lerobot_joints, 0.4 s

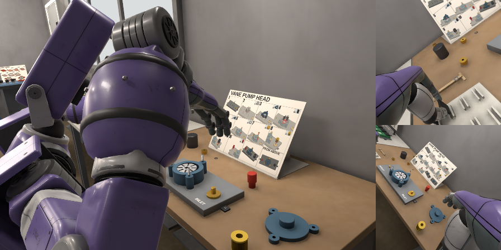R joints 148 86 -59 122 -66 101 -158, 331 -299 323, 0 -1 -100, 91 42 -1, 96, tips 16 -32 111, 21 125 112, 4 125 113, -13 126 109. L joints 140 96 -107 106 78 -55 17, 470 481 68, 0 1 -100, -100 -8 0, 6, tips 15 -31 124, 16 -60 125, 7 -44 67, -10 -41 59. Torso joints 356. Base. Camera 104 -717 517, 44 85 -30, 87 -48 -7
{"right_j1.pos": 148.4, "right_j2.pos": 85.6, "right_j3.pos": -58.7, "right_j4.pos": 122.4, "right_j5.pos": -65.9, "right_j6.pos": 101.1, "right_j7.pos": -158.3, "right_grip.pos": 100, "right_thumb_x.pos": 15.5, "right_thumb_y.pos": -32.0, "right_thumb_z.pos": 111.2, "right_index_x.pos": 21.2, "right_index_y.pos": 125.0, "right_index_z.pos": 111.8, "right_middle_x.pos": 3.6, "right_middle_y.pos": 125.0, "right_middle_z.pos": 112.6, "right_ring_x.pos": -12.7, "right_ring_y.pos": 126.0, "right_ring_z.pos": 108.6, "left_j1.pos": 139.6, "left_j2.pos": 96.3, "left_j3.pos": -107.3, "left_j4.pos": 105.7, "left_j5.pos": 77.7, "left_j6.pos": -55.4, "left_j7.pos": 17.3, "left_grip.pos": 6, "left_thumb_x.pos": 15.1, "left_thumb_y.pos": -31.0, "left_thumb_z.pos": 124.2, "left_index_x.pos": 15.6, "left_index_y.pos": -59.7, "left_index_z.pos": 125.3, "left_middle_x.pos": 6.8, "left_middle_y.pos": -44.0, "left_middle_z.pos": 67.5, "left_ring_x.pos": -9.9, "left_ring_y.pos": -40.8, "left_ring_z.pos": 58.7, "t1.pos": 355.9, "forward.pos": 0.0, "left.pos": 0.0, "turn_left.pos": 0.0}

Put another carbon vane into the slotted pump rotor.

{"right_j1.pos": 148.4, "right_j2.pos": 85.6, "right_j3.pos": -58.7, "right_j4.pos": 122.4, "right_j5.pos": -65.9, "right_j6.pos": 101.1, "right_j7.pos": -158.4, "right_grip.pos": 100, "right_thumb_x.pos": 15.5, "right_thumb_y.pos": -31.9, "right_thumb_z.pos": 111.2, "right_index_x.pos": 21.2, "right_index_y.pos": 125.4, "right_index_z.pos": 111.0, "right_middle_x.pos": 3.6, "right_middle_y.pos": 125.9, "right_middle_z.pos": 113.0, "right_ring_x.pos": -12.7, "right_ring_y.pos": 126.0, "right_ring_z.pos": 108.5, "left_j1.pos": 142.9, "left_j2.pos": 93.2, "left_j3.pos": -98.4, "left_j4.pos": 105.0, "left_j5.pos": 86.6, "left_j6.pos": -66.6, "left_j7.pos": 9.1, "left_grip.pos": 0, "left_thumb_x.pos": 16.0, "left_thumb_y.pos": -45.6, "left_thumb_z.pos": 119.6, "left_index_x.pos": 17.5, "left_index_y.pos": -46.2, "left_index_z.pos": 120.7, "left_middle_x.pos": 6.8, "left_middle_y.pos": -44.0, "left_middle_z.pos": 62.8, "left_ring_x.pos": -9.9, "left_ring_y.pos": -42.6, "left_ring_z.pos": 56.3, "t1.pos": 355.9, "forward.pos": 0.0, "left.pos": 0.0, "turn_left.pos": 0.0}
